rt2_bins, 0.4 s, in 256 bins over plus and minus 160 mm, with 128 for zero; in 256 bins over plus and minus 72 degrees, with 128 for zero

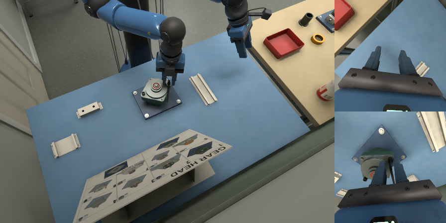R 432 60 107, 11 -3 -99, 28 96 0, 24. L 379 380 146, 35 40 -85, 75 -66 0, 47. Base. Camera 832 -63 763, -38 12 -92, 23 97 3

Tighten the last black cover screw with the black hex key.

0 128 128 128 128 128 128 255 128 128 128 128 128 128 127 128 128 128
